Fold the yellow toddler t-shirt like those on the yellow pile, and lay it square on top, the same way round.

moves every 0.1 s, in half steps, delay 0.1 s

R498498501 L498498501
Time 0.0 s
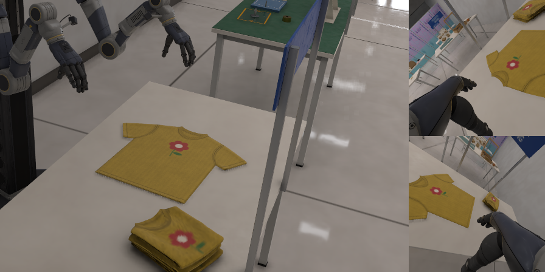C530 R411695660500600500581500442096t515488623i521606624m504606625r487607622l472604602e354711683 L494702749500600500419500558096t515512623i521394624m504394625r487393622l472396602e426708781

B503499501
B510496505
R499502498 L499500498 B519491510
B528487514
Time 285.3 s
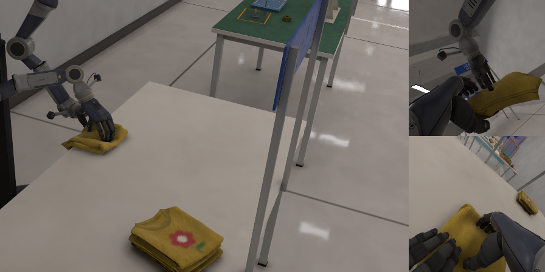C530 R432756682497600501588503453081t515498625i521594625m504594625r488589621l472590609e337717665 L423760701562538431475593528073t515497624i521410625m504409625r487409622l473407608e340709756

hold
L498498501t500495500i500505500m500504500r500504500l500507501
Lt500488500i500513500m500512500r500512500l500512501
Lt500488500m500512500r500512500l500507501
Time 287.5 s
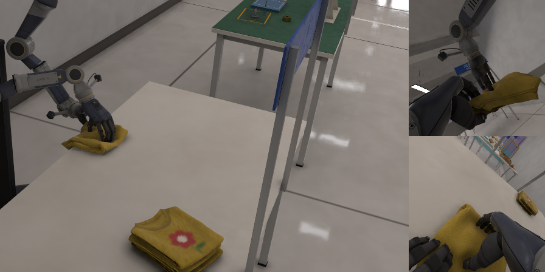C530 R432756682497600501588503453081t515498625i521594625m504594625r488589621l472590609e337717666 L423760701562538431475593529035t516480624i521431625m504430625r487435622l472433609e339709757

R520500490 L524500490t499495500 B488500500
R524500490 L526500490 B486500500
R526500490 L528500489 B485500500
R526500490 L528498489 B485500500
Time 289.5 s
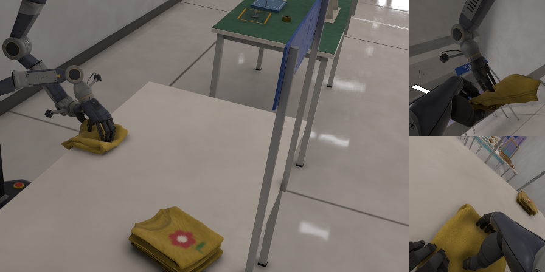C530 R432756682497600501588503453081t515498625i521594625m504594625r488589621l472590609e335715670 L421759703562538431475593529023t516470623i521434625m504431625r487436622l472434609e333713764

Lt499501501r500501500
Lm500501500r500501500l500501500
hold
Lm500501500r500502500l500502500
Lm500501500
Li500501500
Lt500498500i500502500m500501500
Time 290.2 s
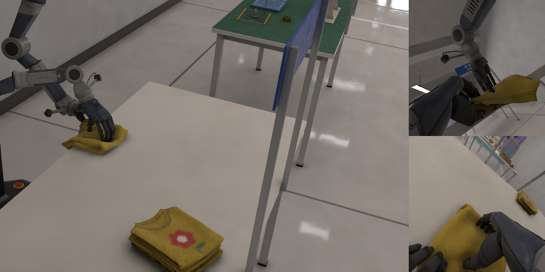C530 R432756682497600501588503453081t515498625i521594625m504594625r488589621l472590609e335715670 L420759703562538431475593529022t515472624i521435625m504433625r487439622l472437609e333713764

Lt501493498i500504499m500502499r500501500
L498498501t501488497i500506499m500504499l501501500
Lt501487496i500507498m500504499
Lr500501500
Li500505499m500503500r500502500l500501500
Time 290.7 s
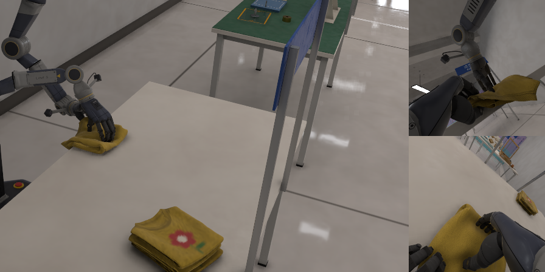C530 R432756682497600501588503453081t515498625i521594625m504594625r488589621l472590609e335715670 L420759703562538431475593528009t516462622i521440624m504437624r487440622l473438609e333712764

Ll500501500
L496498502t500495499
Lt500494498i500506498m500503499r500502500l500502500
Lt500493498
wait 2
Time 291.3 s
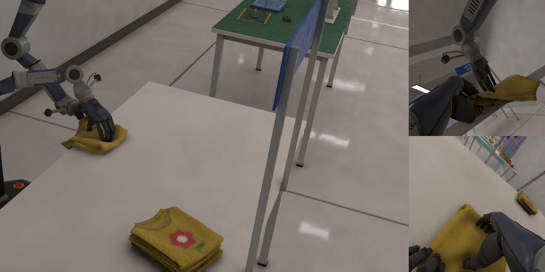C530 R432756682497600501588503453081t515498625i521594625m504594625r488589621l472590609e335715670 L420758703562538431475593528007t516461622i521440625m504438625r487442622l473441609e332712764

Ll500501500
Lm500503499r500501499
R497496499t500499500i500501500m500501500r500501501l500502499
R497488499499498498500t500496499i500506500m500506500r500508501l500507497
R497480499t500492499i500510499m500510500r500515500l500510496 Li500506498r500501500
R496476500499498498500t500491499i500507500m500511500l500512494
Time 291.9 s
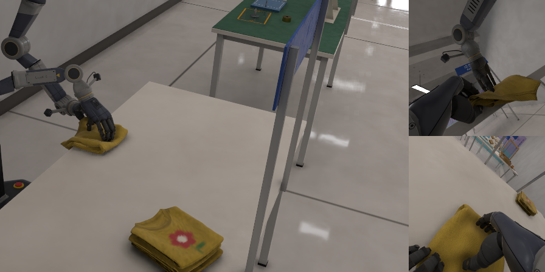C530 R432753682498600501589502454091t515494624i521600625m504599625r488596622l472597606e334715670 L420759703562538431475593528007t516461622i521440625m504439625r487443621l473442609e332712764

R496474500498496496500i500506499r500509499
R495472498498496496500r500505500
R491468495497494495500r500503500
R488464493497488490500
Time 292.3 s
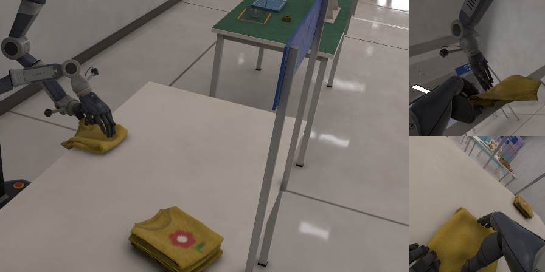C530 R431747681501600499590499457096t515488623i521604625m504606625r487607622l473602604e333715670 L420759703562538431475593528007t516461622i521440625m504439625r487443622l473442609e332712764

R481464489497484488500
R475462485496484487500
R471464485496482487500
R468470484496482487500
